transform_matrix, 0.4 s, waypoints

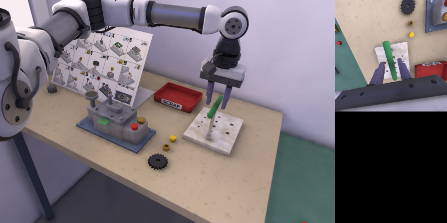R 695 -226 165, 1 -2 -100, -3 100 -2, 35. Base. Camera 124 -335 517, 74 34 -58, 46 -88 7
matrix: -0.999 -0.032 0.006 0.695 -0.032 0.999 -0.015 -0.226 -0.005 -0.015 -1.000 0.165; gripper: 0.035
base: 0.000 0.000 0.000

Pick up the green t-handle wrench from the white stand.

matrix: -0.999 -0.035 0.007 0.696 -0.035 0.999 -0.018 -0.227 -0.006 -0.019 -1.000 0.152; gripper: 0.036
